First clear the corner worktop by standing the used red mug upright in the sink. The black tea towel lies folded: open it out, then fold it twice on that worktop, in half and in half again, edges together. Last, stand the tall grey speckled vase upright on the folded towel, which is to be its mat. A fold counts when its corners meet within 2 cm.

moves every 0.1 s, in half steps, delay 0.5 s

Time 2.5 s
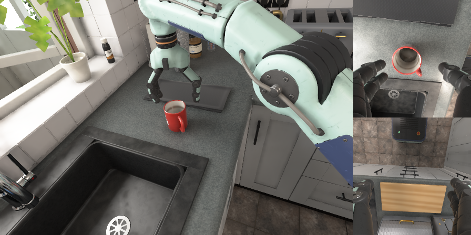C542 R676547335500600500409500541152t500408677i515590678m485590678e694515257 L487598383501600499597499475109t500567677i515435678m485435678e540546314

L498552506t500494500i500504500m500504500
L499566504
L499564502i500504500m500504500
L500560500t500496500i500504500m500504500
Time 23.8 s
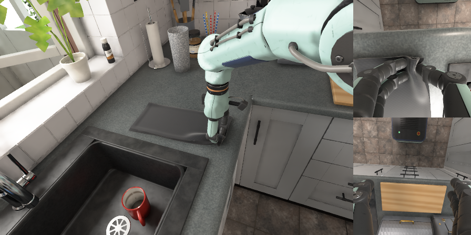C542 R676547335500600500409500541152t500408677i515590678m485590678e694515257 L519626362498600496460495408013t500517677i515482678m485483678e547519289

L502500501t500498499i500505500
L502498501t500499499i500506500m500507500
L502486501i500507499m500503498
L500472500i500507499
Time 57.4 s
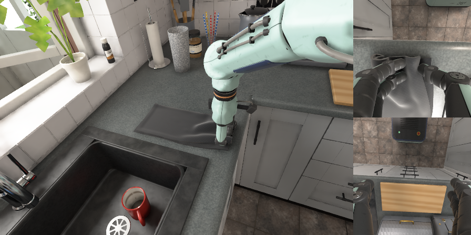C542 R676547335500600500409500541152t500408677i515590678m485590678e694515257 L525626360502600505467505406016t500519675i515480677m485480677e549515283

Lt500503502m500498502
Lt500503501i500498501
Lt500502501
hold
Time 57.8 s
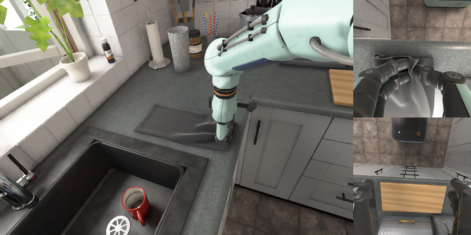C542 R676547335500600500409500541152t500408677i515590678m485590678e694515257 L525626360501600502467503406005t500513674i515486676m485486676e549515284

Lt500501501i500499501m500499500
L500498503499500502500t500497499i500502500m500502499
L501496506496500502500t500490496i500507498m500507498
L503496507t500484493i500512496m500512496
L502496504t500486494i500512496m500511496
Lt500488495m500510496
Li500510496
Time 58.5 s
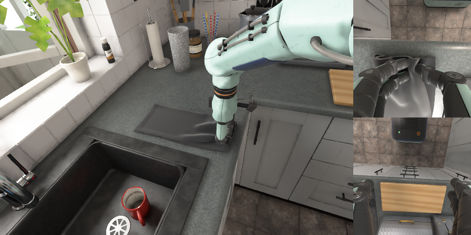C542 R676547335500600500409500541152t500408677i515590678m485590678e694515257 L525626361501600502467502406010t500516676i515484677m485484677e549515284

L502498501t500488495i500511496m500510496
hold
L502490501
L500478500t500487494m500511496
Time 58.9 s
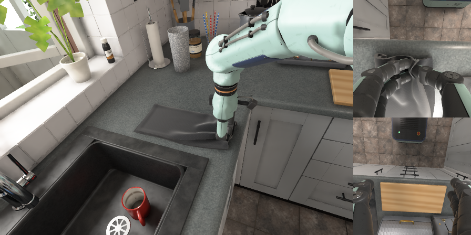C542 R676547335500600500409500541152t500408677i515590678m485590678e694515257 L525625361500600501467501406000t500510673i515489676m485489676e549516285

L500468500
L500468500
L500474500i500512495
hold
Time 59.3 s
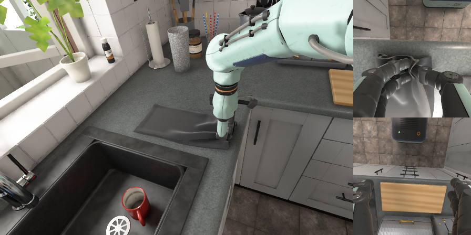C542 R676547335500600500409500541152t500408677i515590678m485590678e694515257 L526625362500600501467501406000t500509674i515489677m485489676e549516285

hold
hold
hold
hold
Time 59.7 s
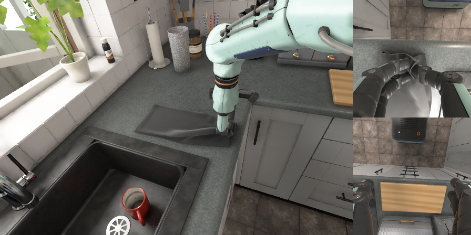C542 R676547335500600500409500541152t500408677i515590678m485590678e694515257 L525618362500600501467501406000t500509674i515489677m485489676e550514283

Lt500489495i500510496m500509496
L499496502t500494498i500507498m500506498
L499484509t500496499i500504499m500504499
L500468514t500498499i500503499m500502499
L499462519t500499500i500502499m500502499
L500464517t500500501i500502500m500501500
L499478512t500500501i500501500m500501500
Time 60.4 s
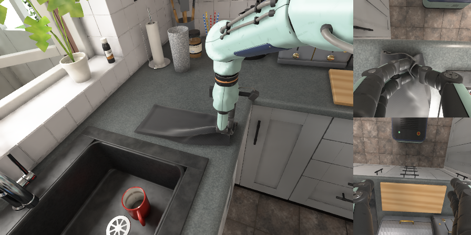C542 R676547335500600500409500541152t500408677i515590678m485590678e694515257 L525618362500600501467501406000t500510674i515489677m485489676e550514283

Lm500501500
hold
hold
Lt500500501
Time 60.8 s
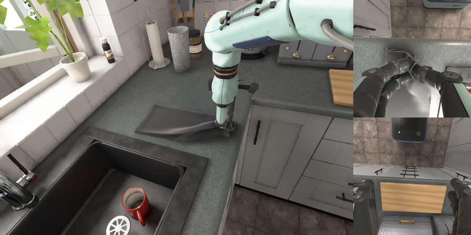C542 R676547335500600500409500541152t500408677i515590678m485590678e694515257 L525612365500600501467501406000t500511675i515488677m485488677e551515284

Lm500501500
hold
Lt500499499
Li500502500m500502500
hold
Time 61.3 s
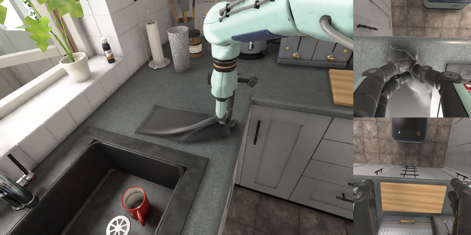C542 R676547335500600500409500541152t500408677i515590678m485590678e694515257 L525610366500600501467501406002t500512676i515488678m485488678e551515284

hold
L511488523
L522478548500502500500t500496499i500503499m500503499
L535472574500504500500t500492497i500506498m500506498e492528549
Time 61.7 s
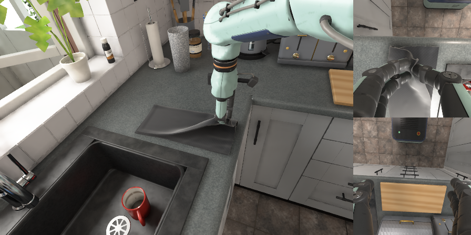C542 R676547335500600500409500541152t500408677i515590678m485590678e694515257 L525610366500600501467501406002t500512676i515488678m485488678e551515284

L542474589499504502500t500488495i500509496m500508496
L545482599500504500500m500508496
L550496602500504500500
L548518601500504500500m500508497
L545538596502504501500
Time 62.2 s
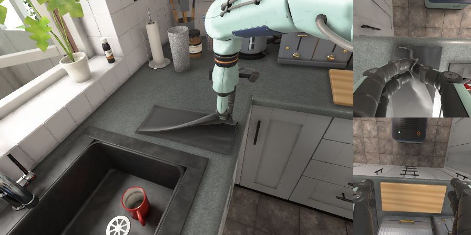C542 R676547335500600500409500541152t500408677i515590678m485590678e694515257 L528607372500600501466501406000t500512676i515489678m485489678e550518290

L538562584502504501500
L533574570502504501500
L525570555
L516552539
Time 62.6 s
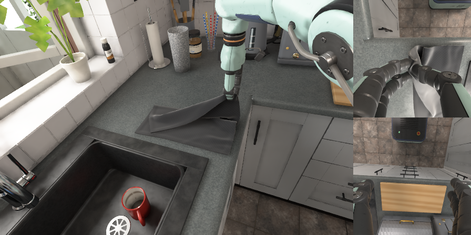C542 R676547335500600500409500541152t500408677i515590678m485590678e694515257 L538604393500600500464500407000t500511676i515490678m485490677e552529308

L509528519
L503510507
hold
hold
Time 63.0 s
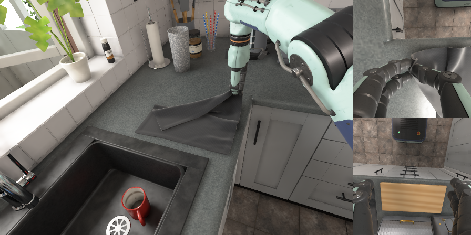C542 R676547335500600500409500541152t500408677i515590678m485590678e694515257 L546617409500600499461499408000t500511676i515490678m485490678e557544323

hold
L503500510
L504502518
hold
